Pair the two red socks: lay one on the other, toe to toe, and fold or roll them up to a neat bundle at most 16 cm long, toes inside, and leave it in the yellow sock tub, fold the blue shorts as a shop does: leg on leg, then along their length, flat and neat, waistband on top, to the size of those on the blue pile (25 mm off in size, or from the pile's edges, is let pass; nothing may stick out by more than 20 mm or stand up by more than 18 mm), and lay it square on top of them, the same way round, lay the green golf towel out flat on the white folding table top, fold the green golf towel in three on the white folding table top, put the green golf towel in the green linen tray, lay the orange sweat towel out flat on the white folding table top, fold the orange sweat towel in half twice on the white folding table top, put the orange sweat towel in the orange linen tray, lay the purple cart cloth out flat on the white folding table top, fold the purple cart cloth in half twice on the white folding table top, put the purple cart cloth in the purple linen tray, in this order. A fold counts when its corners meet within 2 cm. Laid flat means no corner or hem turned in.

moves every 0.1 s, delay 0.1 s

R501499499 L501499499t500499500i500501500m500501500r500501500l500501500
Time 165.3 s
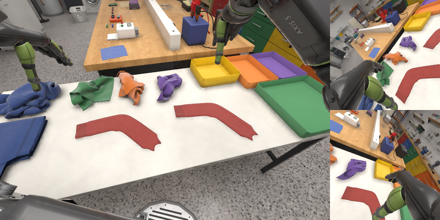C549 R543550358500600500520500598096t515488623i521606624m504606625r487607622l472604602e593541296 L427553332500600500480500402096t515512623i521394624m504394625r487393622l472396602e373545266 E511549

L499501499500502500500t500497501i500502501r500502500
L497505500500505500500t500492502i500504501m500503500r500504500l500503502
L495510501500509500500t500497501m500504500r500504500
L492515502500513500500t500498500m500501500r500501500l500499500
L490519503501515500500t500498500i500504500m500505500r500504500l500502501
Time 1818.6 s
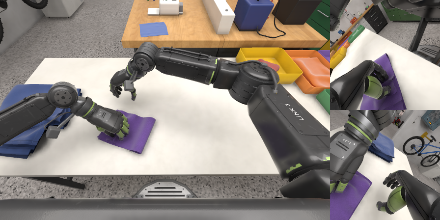C555 R462608345497600501404497527052t515513624i521580625m504580625r487580621l472583609e559562316 L456621307499600500402499520020t515470624i521435625m504435626r487435622l472433609e379576265 E500555

Lt500503500i500495500
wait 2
Li500499501
Lt501505501i500497501m500497500r500497500l500497500
L500500499
Lt501508500i500494500m500495499r500495500l500495500
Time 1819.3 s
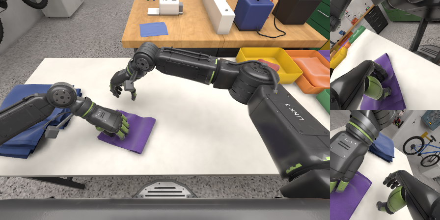C555 R462608345497600501404497527052t515513624i521580625m504580625r487580621l472583609e559562316 L456621307500600500402500520027t515474624i521431625m504432626r487432622l472430609e379575264 E500555

L499500499t500508500r500497500l500497500
L498500499t500510500i500493500m500495500r500496500l500496500
L498500499t500508500i500494500l500497500
L498500499t500509499i500492500m500495500r500495500l500495500
L498500499t501507500m500497500
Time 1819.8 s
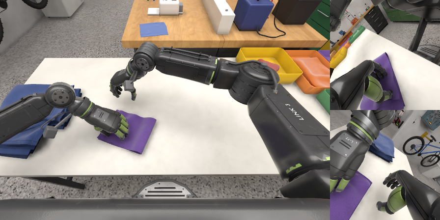C555 R462608345497600501404497527052t515513624i521580625m504580625r487580621l472583609e559562316 L455621307500600500402500520043t515483624i521424625m504426625r487426622l473423609e378575264 E500555

L498500499t501509500i500492500m500495500r500495500l500495500
L498500500m500497500
L498500500i500493500
Lt499507500
Li500498500
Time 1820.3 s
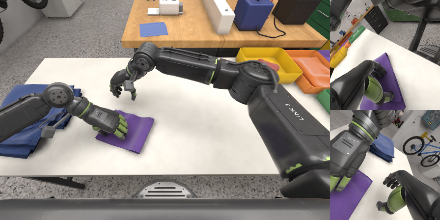C555 R462608345497600501404497527052t515513624i521580625m504580625r487580621l472583609e559562316 L453621307500600500402500519052t516487624i521418625m504421625r487421622l473419609e378574263 E500555

Lt499498500i500500501m500501500r500504500l500504500
Lt500492500i500504500m500502500
R502499500t500499500i500501500m500501500r500501500l500501500 L500499500500500500500t500487499i500506500m500503500l500504500
R507497500500503500500 Lr500502500
R512495499500507500500t500497500i500503500m500502500r500503500l500502500 Lt500493500i500505500m500503500r500503500l500503500
R518493497499510500500t500498500m500502500 L501499499500500499500t500498500m500503500r500504500l500504500
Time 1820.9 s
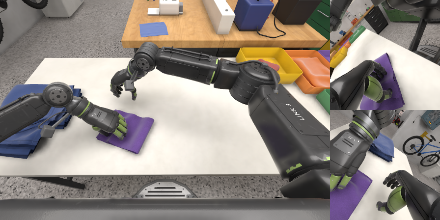C555 R463607345497600501404497528053t515513624i521581625m504581625r487581621l472584609e560561316 L453621307500600500402501519039t516477623i521422625m504424625r487425622l473423609e378574263 E500555

R523492497499512500500t500496500i500504500m500504500r500504500l501501500 Lt500501501r500504500l500504500
R525492497499514500500l501501500 L501499499500500499500i500502500m500502500r500504500l500504500
R525492496498515499500t500496500i500504500m500504500r500504500l501502501e521491498
R524493495498516499500i500502500e519491498 L500499499500500499500t500501500m500501500r500502500l500502500
R523494494498516500500t500496500i500503500m500503500r500504500l500502500e518494497 L500499499499500499500m500501500r500502500l500502500
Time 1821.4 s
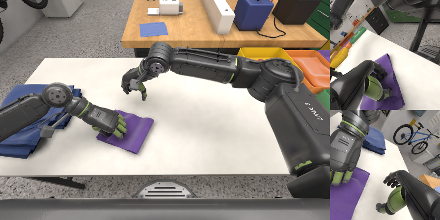C555 R474604344497600499414498550062t515509624i521585626m504585625r487586621l473587609e571559315 L453621307502600500402502519035t516476624i521425625m504428625r487430622l473428609e377574262 E500555

R521495494498516501500l500503499 L500499499499500499500
R519495494498516501500t500496500i500504500m500504500r500503500l499505498 L500499499500500499500
R517498492498516501500r500502500 L500499499500500498500t500501500
R515498491499516501500t500496500i500504500m500504500r500504500l499506498
R513499488499515501500r500503500 L501499500500500499500
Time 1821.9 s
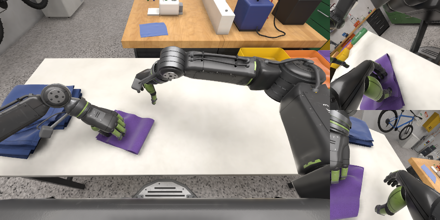C555 R485602341495600497433499574071t515504624i521590626m504590625r487590621l473589609e580558313 L453621307505600499402505520034t515476624i521426625m504428625r487432622l473430609e377574262 E500555

R513501485499515502500t500496500i500504500m500504500r500504500l499506498 L501499500500500499500
R513502481499516502500l500503499 L501499499500500499500
R512502479499516502500t500497500i500503500m500503500r500503500l500503499 L501498499500500499500t499508500i500497500m500494500r500491500l500490500
R510502478499515502500e500503500 L501498499500500499500t499511500i500496500m500493500
R498498504500496499500e499498501 L501500499500500500500t499511500r500490500l500491500
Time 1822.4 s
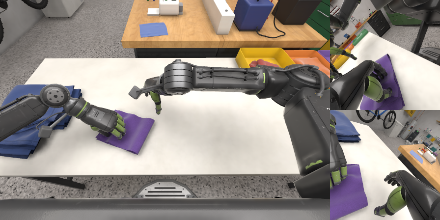C555 R491603333491600498458498591081t515499624i521595626m504595625r487595621l472596607e584561312 L453620307507600498402507519036t515478624i521425625m504428625r487431622l473428609e377574261 E500555

L500500499500500501500t500506500l500496500
Lt501503501
hold
R501499499
Rt500499500i500501500m500501500r500501500l500502499 L501499499
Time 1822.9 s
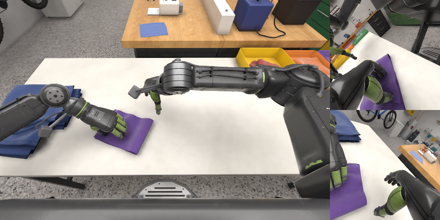C555 R491603334492600497455499589083t515498624i521596626m504595625r487596621l472596607e583560312 L453620307507600498402507519050t515487624i521422625m504422625r487421622l473419609e377574261 E500555

R501499497500502501500 Lt501500500
R501500494500505501500 L501500499500500499500
R501500489500508501500 L501499499
R501500484500511502500 L501499499500500499500t501499500
R501502481500514502500 L501499499500500498500
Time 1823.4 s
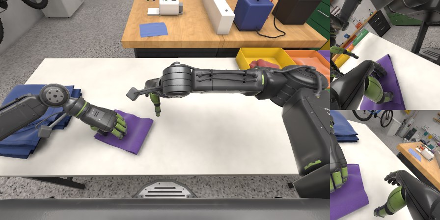C555 R491603332490599498462498592085t515497624i521597626m504596625r487597621l472596606e582561312 L453620307507600498402507519050t515487624i521422625m504421625r487421622l473419609e377574261 E500555

R501504480499515502500 L500499499500500498500
R500504480499515501500 L500499499500500498500
R500504479500515501500 L501499499499500498500t500498500
R499505479501514502500e480508503 L501499499499500498500
R497506480500514502500e477504503 L500499499500500498500
